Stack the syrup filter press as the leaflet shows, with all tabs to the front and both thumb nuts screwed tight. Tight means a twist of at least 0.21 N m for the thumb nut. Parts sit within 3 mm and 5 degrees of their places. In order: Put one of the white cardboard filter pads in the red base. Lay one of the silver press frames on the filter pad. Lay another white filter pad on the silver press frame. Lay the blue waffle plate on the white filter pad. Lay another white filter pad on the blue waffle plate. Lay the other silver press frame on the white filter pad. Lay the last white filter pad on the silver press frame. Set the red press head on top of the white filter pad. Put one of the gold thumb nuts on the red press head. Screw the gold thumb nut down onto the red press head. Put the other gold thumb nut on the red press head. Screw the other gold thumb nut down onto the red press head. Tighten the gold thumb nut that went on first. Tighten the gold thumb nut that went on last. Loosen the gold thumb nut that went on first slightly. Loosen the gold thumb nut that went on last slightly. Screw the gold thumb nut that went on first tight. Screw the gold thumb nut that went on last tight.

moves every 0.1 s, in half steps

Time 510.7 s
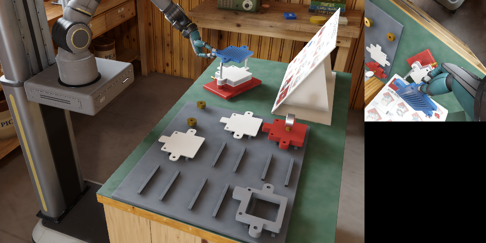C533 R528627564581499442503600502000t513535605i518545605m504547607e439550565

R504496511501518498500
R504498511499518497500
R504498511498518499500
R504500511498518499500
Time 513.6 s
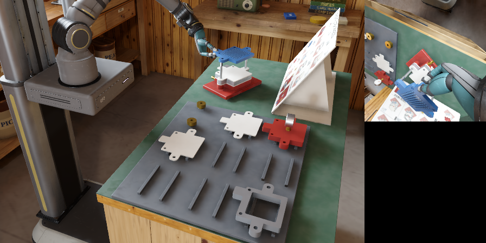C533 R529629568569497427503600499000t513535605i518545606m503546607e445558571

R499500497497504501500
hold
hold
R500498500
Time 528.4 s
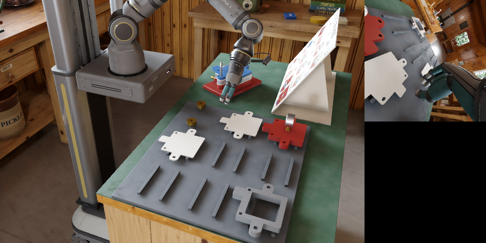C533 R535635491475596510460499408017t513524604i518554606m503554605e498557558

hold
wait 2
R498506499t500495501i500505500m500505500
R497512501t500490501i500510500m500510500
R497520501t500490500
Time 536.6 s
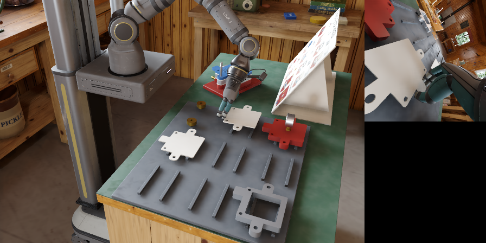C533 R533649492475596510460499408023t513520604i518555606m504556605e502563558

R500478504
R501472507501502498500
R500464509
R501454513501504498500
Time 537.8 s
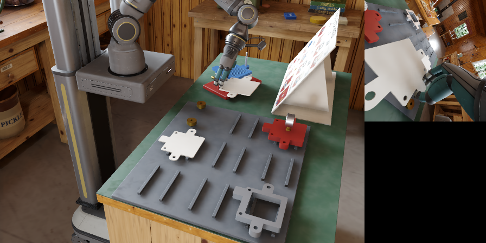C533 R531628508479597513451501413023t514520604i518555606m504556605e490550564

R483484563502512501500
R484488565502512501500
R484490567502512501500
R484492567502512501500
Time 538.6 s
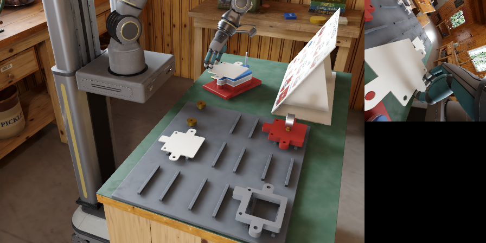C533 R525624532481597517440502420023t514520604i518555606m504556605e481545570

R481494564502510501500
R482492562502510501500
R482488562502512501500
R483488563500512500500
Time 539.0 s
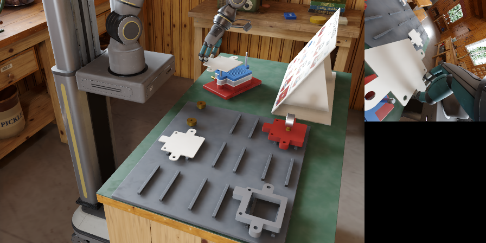C533 R522623543482597518434502425023t514520604i518555606m504556605e476543571

R490488563502512501500
R498490565502512501500t500512497i500491497m500497499
R508494562503512499500
R517500560500512500500
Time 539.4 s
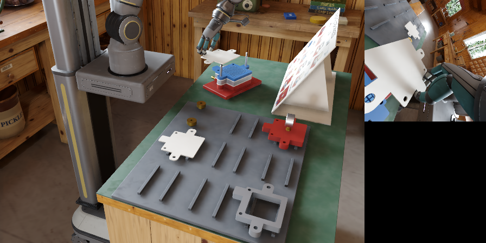C533 R522622554484597520429503429023t513520604i518554605m504556605e475542572

R532504558500512500500
R541506555500512500500
R546506551502510501500
R543504545503510499500
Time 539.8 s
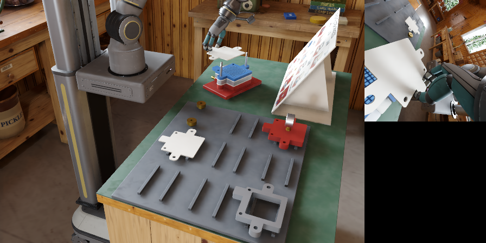C533 R529622564485597521425502434023t513520604i518554605m504556605e480546577

R540504537503508499500
R536508533501506498500
R531514524500504500500
R523518517502502501500
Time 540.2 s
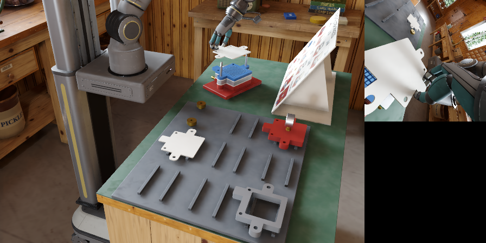C533 R534624569486597521423503437023t513520604i518554605m504556605e485551580

R518516510
R513514506
hold
hold
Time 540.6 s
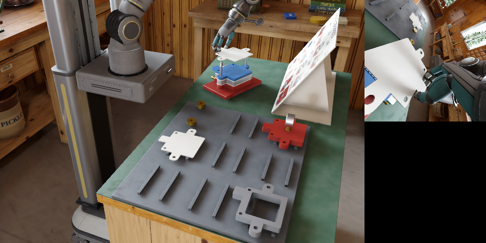C533 R537626571486596522422503437023t513520604i518554605m504556605e488554581

R501500498
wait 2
R502502496500502500500
R503504493501502498500
R504508491
R504508491501502498500
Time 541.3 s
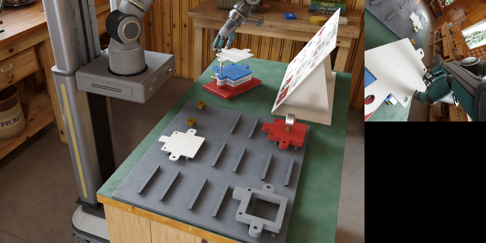C533 R538627570487596523422504438023t513520604i518554605m504556605e489554581

R503506493
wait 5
R499498497
hold
hold
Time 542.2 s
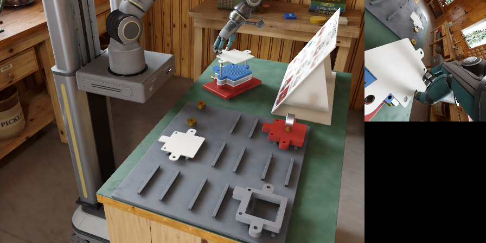C533 R538628569487597523422504438023t513520604i518554605m504556605e489555581

hold
R498500499
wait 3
R499498497
R497498497
hold
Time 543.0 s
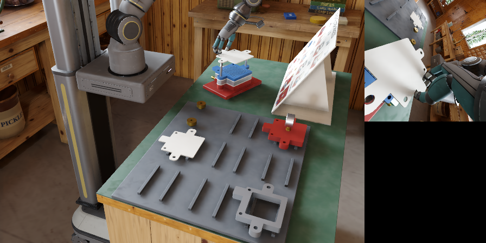C533 R538628570487596523422504438023t513520604i518554605m504556605e489554581

hold
R498500499
R498502499
R499504497t502513498i499492498m500497500
R499504497
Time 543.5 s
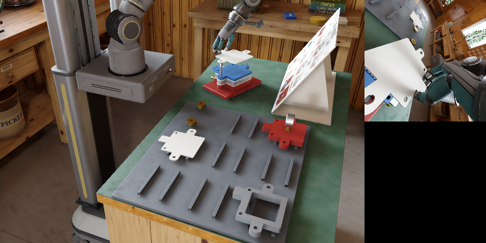C533 R537628570487596523422504438023t513520604i518554605m503556605e489554581

R499504497
R499506497
R502506496
hold
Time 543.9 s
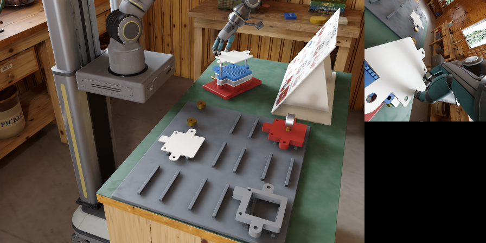C533 R537629570487596523422504438023t513520605i518555606m503556606e489555581

R502502496
hold
hold
R501496498
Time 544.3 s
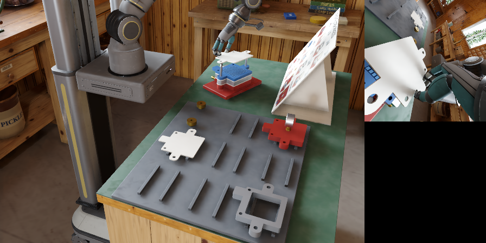C533 R537630569487597523422504438023t513520605i518555606m503557606e489555581

R503494499500498500500
hold
R502498501
hold
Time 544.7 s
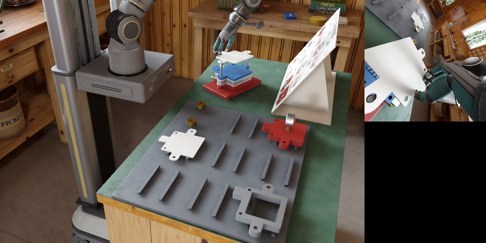C533 R538629569487597523422504437023t513520605i518555606m503557606e489555581

hold
hold
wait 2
R499498497500498500500
R497498497503498499500
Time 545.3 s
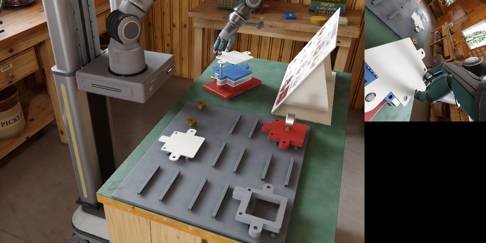C533 R538629570487597522422504437023t514520605i518555606m503556606e489555581

R497500497t500512497
R497502497503498497500
R499502497
R501502498
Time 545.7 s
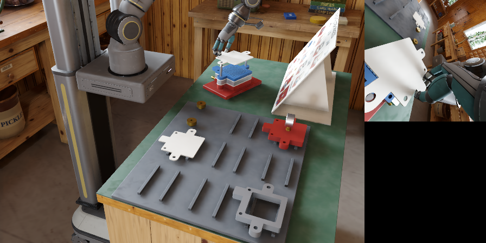C533 R538630570488596524423506436023t513520605i518555606m503556606e489554581

R499504497
R499506497
R499506497
R499506497
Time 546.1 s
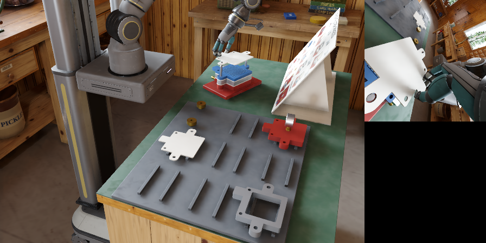C533 R538631570488596524423506436023t513520605i518555606m503556606e489554581

hold
hold
hold
R499504497
R500510496501500503500
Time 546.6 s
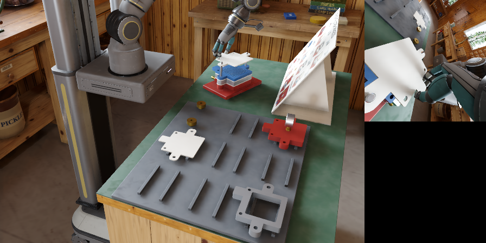C533 R538631569488596524423506436023t513520605i518555606m503556606e489555581

R499516497
R501520498503500503500
R501522498503500503500
R502522496503500503500
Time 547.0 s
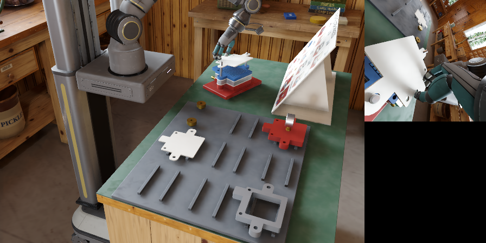C533 R538635569486596525423505436023t513520605i518554605m503556606e491556581

R502522496503500503500
R499522497503500503500
R498520499
R496516498
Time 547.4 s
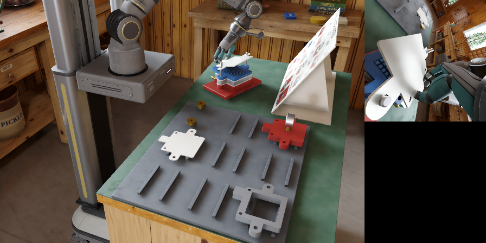C533 R538638569484595526423505437023t514519605i518554605m503554605e493559581

R496510498502500501500
hold
R499500497t500512497i500493498m500495498
Ri500494498
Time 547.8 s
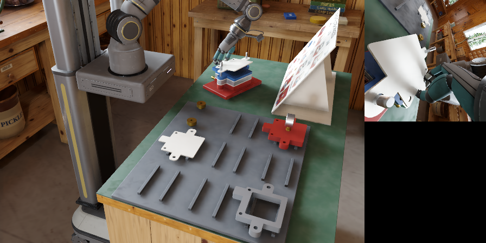C533 R538640569484595527423505437016t513524604i518550604m503554605e493559581

Rt500506499i500497500m500496499
hold
Rt500507498
Rt500506498i500498499m500498499
Rt500502500i500499500m500499500
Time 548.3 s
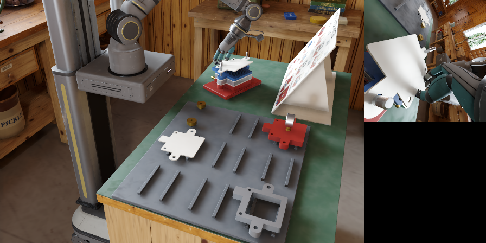C533 R538640569484595527423505437016t513523604i518549605m503553605e493559581

Rt500499500i500501500m500501500
Rt500499500m500502500
Rt500499500i500502500m500502500
Rt500498500i500503500m500503500
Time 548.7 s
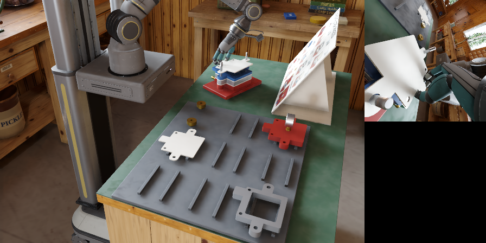C533 R538640569484595527423505437019t513521604i518551605m503555605e493559581

Rt500495500i500509500m500506500
Rt500492500i500514500m500508500
Rt500495500i500513500
Rt500498500i500508500
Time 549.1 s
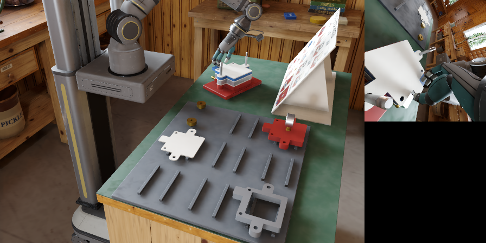C533 R538639569484595527423505437035t513515604i518562605m503562605e493559581

Ri500502500
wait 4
R498500499
R497500501
R497498503
R498498504
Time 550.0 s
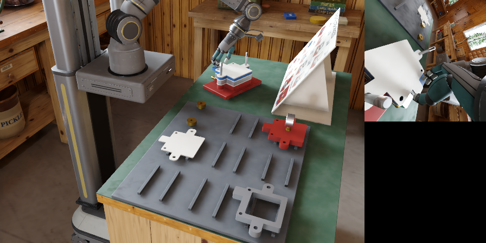C533 R537639569484595527423505437036t513515604i518564605m503564605e493559581

hold
hold
R498498499
hold
hold
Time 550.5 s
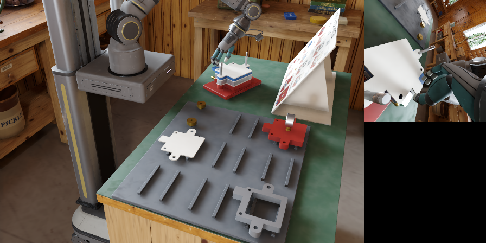C533 R537639570484595527423505437036t513515604i518564605m503564605e493559581

hold
R499488497t500501500i500499500m500499500
R496474498t500505500i500498500
R497454501t500501500i500499500
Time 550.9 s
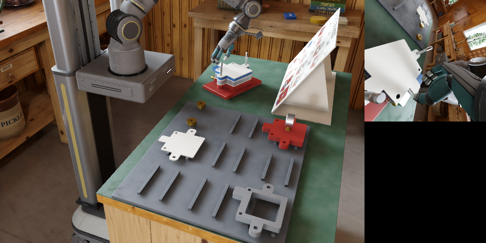C533 R537637570484595527423505437033t513517604i518563605m503563605e492558581

R499438502
R497422497500496500500
R495416487499490497500
R497434462496478494500
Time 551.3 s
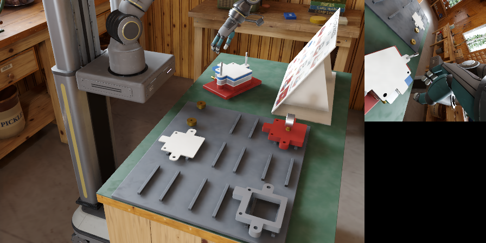C533 R537624569484595526425506434034t513516604i518562605m503563605e488553579

R499460436495470491500
R503484414493462490500
R502494405493460490500
R501496402492458488500
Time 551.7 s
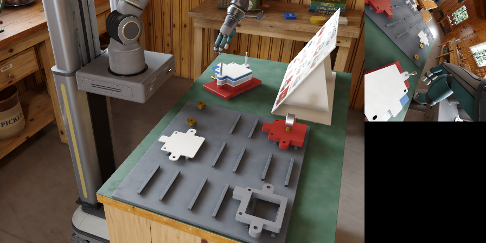C533 R537621555485597519441507419034t513516604i518562605m503563605e483548576

R501498404492458488500
R499498403492458488500
R499498403492458488500
R499496403492458488500
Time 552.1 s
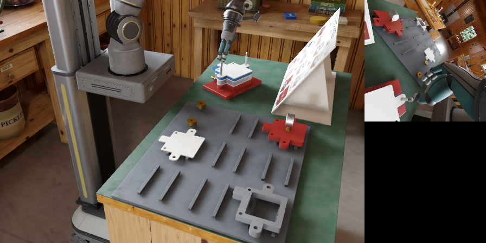C533 R537620539488599512463507407034t513516604i518562605m503563605e478543571

R501492404492458488500
R501494404494458489500
R504496401494458489500
R505502399496458489500
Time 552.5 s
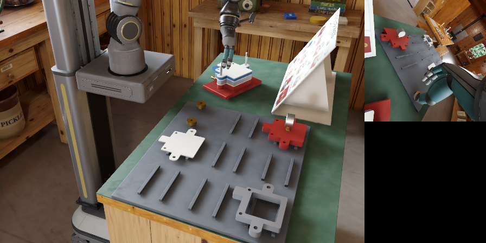C533 R537619525491599507485505401034t513516604i518562605m503563605e472540565

R506506398496458489500
R505510399495458491500
R507514400497458492500
R508516397498458495500
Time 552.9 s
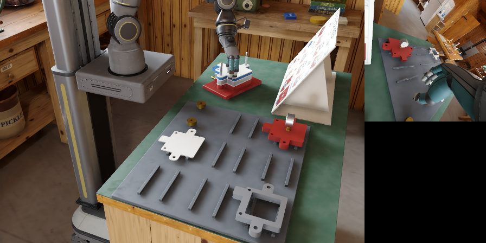C533 R538621506496600503513503401034t513516604i518562605m503563605e470539561

R512520394498456495500
R511520396498456495500
R510518397500456496500
R509518399499456497500
